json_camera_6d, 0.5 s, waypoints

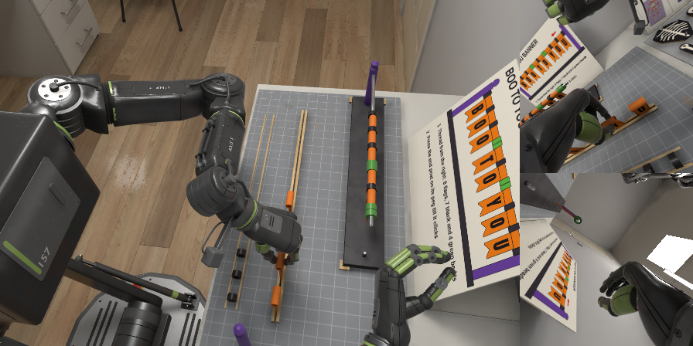R 264 137 627, 90 -43 9, -43 -84 32, 6, tips 15 36 124, 21 58 125, 4 58 125, -13 58 122, -28 60 109. L 39 165 821, 7 58 81, -98 -9 16, 2, tips 15 -34 124, 16 -58 125, 6 -44 66, -10 -42 58, -21 -40 53. Base. Camera 844, -7 -58 -81
{"right": {"position": [0.264, 0.137, 0.627], "rotation": [0.064, 0.324, 0.944, -0.434, -0.843, 0.319], "gripper": 0.006, "thumb": [0.015, 0.036, 0.124], "index": [0.021, 0.058, 0.125], "middle": [0.004, 0.058, 0.125], "ring": [-0.013, 0.058, 0.122], "little": [-0.028, 0.060, 0.109]}, "left": {"position": [0.039, 0.165, 0.821], "rotation": [-0.163, 0.806, -0.569, -0.984, -0.089, 0.155], "gripper": 0.002, "thumb": [0.015, -0.034, 0.124], "index": [0.016, -0.058, 0.125], "middle": [0.006, -0.044, 0.066], "ring": [-0.010, -0.042, 0.058], "little": [-0.021, -0.040, 0.053]}, "base": [0.000, 0.000, 0.000]}

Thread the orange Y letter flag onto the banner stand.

{"right": {"position": [0.264, 0.137, 0.627], "rotation": [0.064, 0.325, 0.944, -0.434, -0.842, 0.319], "gripper": 0.007, "thumb": [0.015, 0.036, 0.125], "index": [0.021, 0.057, 0.126], "middle": [0.004, 0.058, 0.125], "ring": [-0.013, 0.058, 0.122], "little": [-0.027, 0.060, 0.109]}, "left": {"position": [0.043, 0.143, 0.793], "rotation": [-0.163, 0.806, -0.569, -0.984, -0.090, 0.155], "gripper": 0.000, "thumb": [0.016, -0.045, 0.121], "index": [0.018, -0.048, 0.122], "middle": [0.006, -0.045, 0.062], "ring": [-0.010, -0.043, 0.056], "little": [-0.021, -0.041, 0.051]}, "base": [0.000, 0.000, 0.000]}
